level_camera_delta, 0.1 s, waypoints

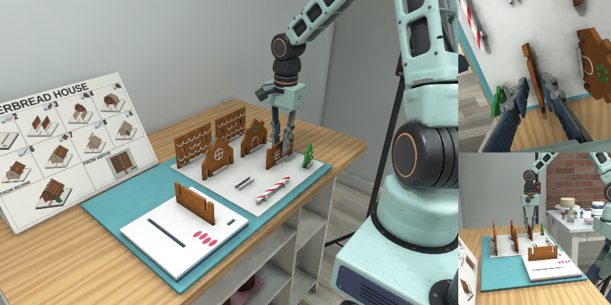R 145 496 889, -1 100 -1, -73 0 68, 24. Base. Camera 579, -1 51 86, 100 2 0

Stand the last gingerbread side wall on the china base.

R500500500500502499500 B500500500
